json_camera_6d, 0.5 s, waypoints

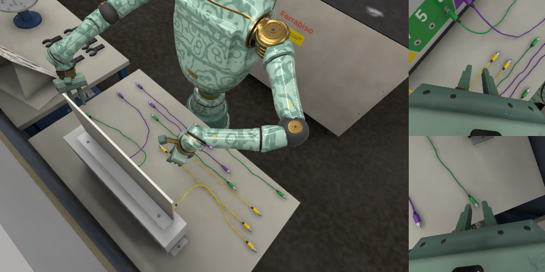R -535 -139 1064, 6 80 59, -76 42 -49, 25. L -125 76 946, -48 33 81, 25 -83 49, 24. Base. Camera 982, 9 -49 -87
{"right": {"position": [-0.535, -0.139, 1.064], "rotation": [0.642, 0.422, -0.640, -0.764, 0.420, -0.490], "gripper": 0.025}, "left": {"position": [-0.125, 0.076, 0.946], "rotation": [-0.840, -0.438, -0.320, 0.248, -0.835, 0.492], "gripper": 0.024}, "base": [0.000, 0.000, 0.000]}

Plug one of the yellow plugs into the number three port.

{"right": {"position": [-0.535, -0.139, 1.064], "rotation": [0.642, 0.421, -0.640, -0.764, 0.420, -0.490], "gripper": 0.025}, "left": {"position": [-0.157, 0.040, 1.011], "rotation": [-0.636, -0.762, -0.119, 0.669, -0.622, 0.407], "gripper": 0.024}, "base": [0.000, 0.000, 0.000]}
